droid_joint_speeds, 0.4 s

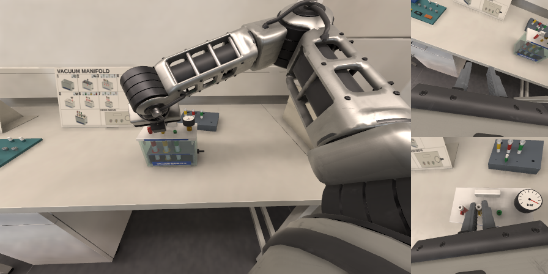R joints 123 33 -114 119 -114 84 106, 495 -153 176, 68 -24 -69, -34 -94 0, 11. L joints 95 93 -59 139 -84 66 27, 373 255 259, 71 -34 -62, -43 -90 0, 32. Torso joints 404. Base. Head -35 36. Camera 111 -51 393, 66 -47 -59, -58 -82 0

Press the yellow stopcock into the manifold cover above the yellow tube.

[-0.03, -0.01, -0.01, 0.00, -0.03, -0.01, 0.03, 1.00, 0.00, 0.00, 0.00, 0.00, 0.00, 0.00, 0.00, 0.71, 0.000, 0.000, 0.000, 0.000, 0.00, 0.00]
